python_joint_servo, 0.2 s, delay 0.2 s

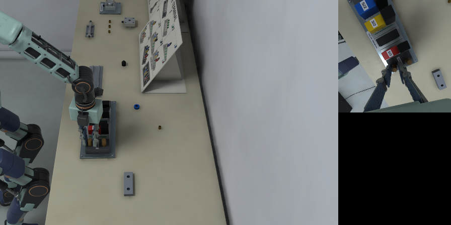R joints 74 41 41 111 -39 43 -73, 376 -303 64, 0 0 -100, 89 -45 0, 23. Torso joints 331. Camera 274 -1237 1157, 27 65 -71, 94 -32 7
arm.servo_j([1.290, 0.715, 0.722, 1.934, -0.681, 0.751, -1.277])
arm.gripper.move(0.023)
torso.move(0.331)

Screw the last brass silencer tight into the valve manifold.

arm.servo_j([1.405, 0.801, 0.892, 1.929, -0.842, 0.841, -1.933])
